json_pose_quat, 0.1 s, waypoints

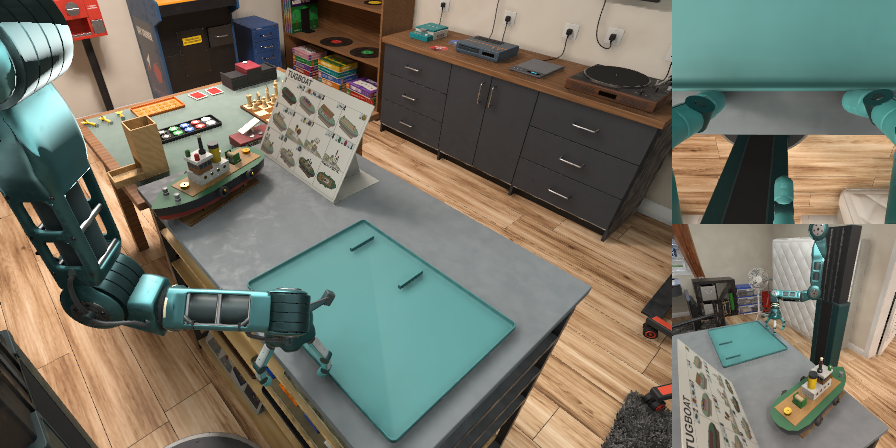R 296 -113 860, 0 0 -100, -53 -85 0, 103, tips 0 -60 153, 52 30 152, -52 30 152. Base. Camera 42 -527 1586, 52 58 -63, 75 -67 0
{"arm": {"position": [0.296, -0.113, 0.860], "rotation": [0.001, -0.962, 0.273, 0.002], "gripper": 0.103, "thumb": [0.000, -0.060, 0.153], "index": [0.052, 0.030, 0.152], "middle": [-0.052, 0.030, 0.152]}, "base": [0.000, 0.000, 0.000]}

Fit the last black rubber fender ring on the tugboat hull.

{"arm": {"position": [0.338, -0.117, 0.860], "rotation": [0.001, -0.962, 0.273, 0.000], "gripper": 0.104, "index": [0.051, 0.030, 0.152], "middle": [-0.051, 0.030, 0.152]}, "base": [0.000, 0.000, -0.001]}
